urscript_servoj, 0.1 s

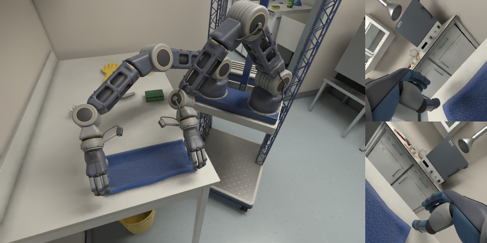R joints 27 64 22 51 39 50 -89, 913 -215 67, 20 21 -96, 66 69 29, 35, tips 12 15 105, 17 63 106, 4 63 106, -10 63 102. L joints -33 36 1 105 -73 57 133, 711 -18 67, 20 22 -96, -66 -69 -29, 35, tips 13 -15 104, 18 -63 105, 3 -63 106, -10 -64 102. Torso joints 535. Camera 1091 129 616, -67 -33 -67, -46 89 1
servoj([0.4712, 1.1167, 0.3873, 0.8842, 0.6795, 0.8713, -1.5480]) # right
rq_move(144) # right
set_thumb([0.012, 0.015, 0.105]) # right
set_index([0.017, 0.063, 0.106]) # right
set_middle([0.004, 0.063, 0.106]) # right
set_ring([-0.010, 0.063, 0.102]) # right
servoj([-0.5738, 0.6301, 0.0088, 1.8397, -1.2661, 0.9990, 2.3200]) # left
rq_move(143) # left
set_thumb([0.013, -0.015, 0.104]) # left
set_index([0.018, -0.063, 0.105]) # left
set_middle([0.003, -0.063, 0.106]) # left
set_ring([-0.010, -0.064, 0.102]) # left
set_torso([0.535])

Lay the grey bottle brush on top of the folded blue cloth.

servoj([0.4619, 1.0800, 0.3757, 0.8534, 0.6653, 0.9146, -1.4913]) # right
rq_move(142) # right
set_thumb([0.013, 0.015, 0.105]) # right
set_middle([0.004, 0.063, 0.105]) # right
set_ring([-0.010, 0.064, 0.102]) # right
servoj([-0.5664, 0.5730, 0.0172, 1.8230, -1.2261, 1.0263, 2.2386]) # left
rq_move(144) # left
set_index([0.017, -0.064, 0.105]) # left
set_middle([0.003, -0.064, 0.105]) # left
set_ring([-0.010, -0.063, 0.102]) # left
